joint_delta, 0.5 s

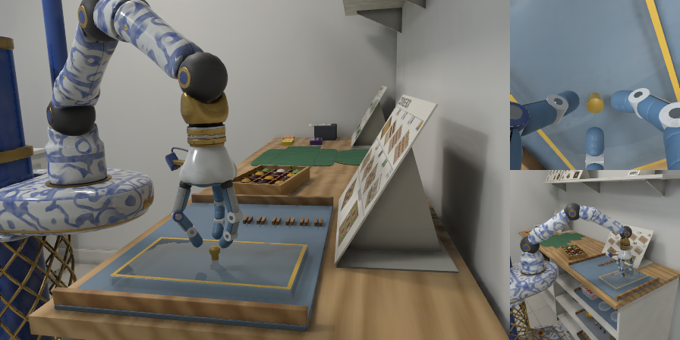R joints 41 48 5 71 -5 61 -65, 518 -350 66, 0 0 -100, 87 50 0, 34, tips 0 -25 147, 22 12 147, -22 12 147. Torso joints 505. Base. Camera 729 -1019 307, -20 96 -19, 98 19 -4

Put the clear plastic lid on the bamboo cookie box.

R499513499496499491501501t500500500i500500500m500500500 B500500500
